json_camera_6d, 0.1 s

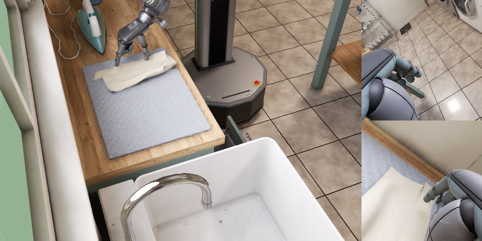R -194 -239 1550, -6 76 65, -90 25 -37, 72, tips 18 -6 148, 18 117 149, 8 52 89, -12 48 78, -25 46 71. L 730 -387 1518, 3 68 74, -34 -68 64, 114, tips 18 13 147, 25 -124 148, 5 -124 149, -15 -125 145, -33 -123 122. Camera 1879, -3 -68 -73
{"right": {"position": [-0.194, -0.239, 1.550], "rotation": [0.437, 0.603, -0.667, -0.898, 0.247, -0.365], "gripper": 0.072, "thumb": [0.018, -0.006, 0.148], "index": [0.018, 0.117, 0.149], "middle": [0.008, 0.052, 0.089], "ring": [-0.012, 0.048, 0.078], "little": [-0.025, 0.046, 0.071]}, "left": {"position": [0.730, -0.387, 1.518], "rotation": [-0.939, 0.272, -0.211, -0.343, -0.684, 0.643], "gripper": 0.114, "thumb": [0.018, 0.013, 0.147], "index": [0.025, -0.124, 0.148], "middle": [0.005, -0.124, 0.149], "ring": [-0.015, -0.125, 0.145], "little": [-0.033, -0.123, 0.122]}}

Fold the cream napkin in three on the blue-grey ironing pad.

{"right": {"position": [-0.195, -0.232, 1.559], "rotation": [0.438, 0.601, -0.668, -0.897, 0.239, -0.373], "gripper": 0.073, "thumb": [0.019, -0.006, 0.148], "index": [0.018, 0.117, 0.149], "middle": [0.008, 0.052, 0.088], "ring": [-0.012, 0.048, 0.078], "little": [-0.025, 0.046, 0.070]}, "left": {"position": [0.730, -0.387, 1.518], "rotation": [-0.939, 0.272, -0.212, -0.343, -0.684, 0.644], "gripper": 0.114, "thumb": [0.018, 0.013, 0.147], "index": [0.025, -0.124, 0.148], "middle": [0.005, -0.124, 0.149], "ring": [-0.015, -0.125, 0.145], "little": [-0.033, -0.123, 0.122]}}
